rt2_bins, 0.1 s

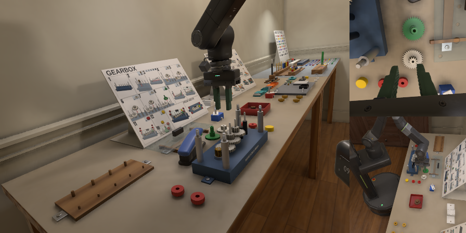R 376 -391 96, 0 1 -100, 84 -54 0, 29. Base. Camera 437 336 287, 14 -95 -28, -99 -11 -12

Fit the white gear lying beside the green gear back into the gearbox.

0 128 126 117 128 128 128 188 128 128 128
